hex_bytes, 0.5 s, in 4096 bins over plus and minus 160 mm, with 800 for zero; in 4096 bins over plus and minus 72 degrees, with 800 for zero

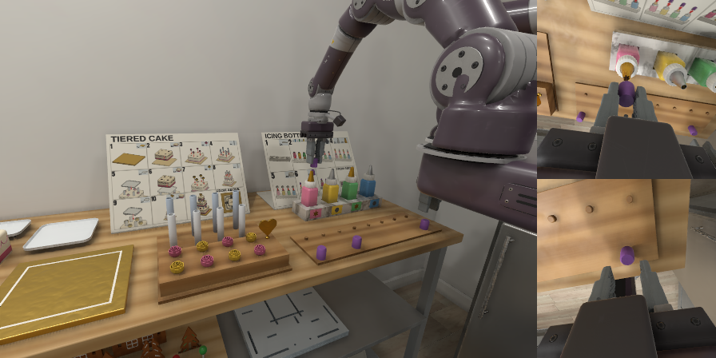R 509 292 722, 0 100 0, 92 0 39, 36. L 158 174 811, 0 100 -1, 91 1 40, 22. Base. Camera 376, 1 29 96, 100 -3 0

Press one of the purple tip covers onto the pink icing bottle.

7DB8058698038027D09E784481D82D8018007E7FFF800800800
